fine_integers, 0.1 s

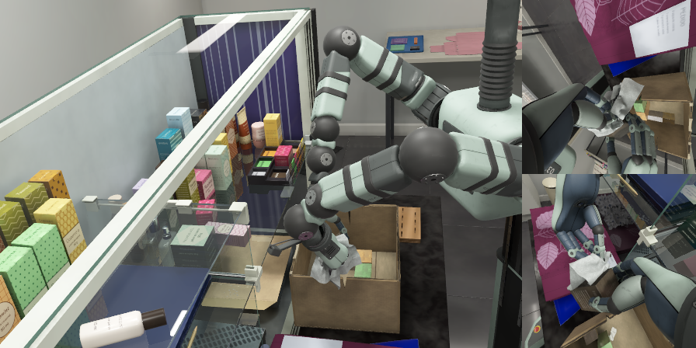R 418 -24 350, -46 39 -80, 89 20 -42, 45, tips 16 13 105, 16 72 106, 3 69 106, -11 68 102. L 450 19 361, -17 -84 -51, 56 -51 65, 0, tips 9 -37 103, 18 -41 105, 3 -43 108, -10 -38 102. Base. Camera 702 966 1093, -11 -88 -46, -98 19 -11
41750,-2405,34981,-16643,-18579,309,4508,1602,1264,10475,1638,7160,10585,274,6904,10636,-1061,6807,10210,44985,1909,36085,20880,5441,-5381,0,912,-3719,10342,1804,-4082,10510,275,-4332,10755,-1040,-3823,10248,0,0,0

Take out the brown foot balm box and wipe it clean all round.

40618,-1736,35531,-14811,-21759,-101,3042,1611,4416,9560,1696,6085,10559,324,5139,10193,-995,6461,10123,42994,4098,35524,19538,5089,-6311,0,1597,-6416,8873,1527,-2357,9635,447,-2913,9949,-1038,-3839,10243,-2,8,2
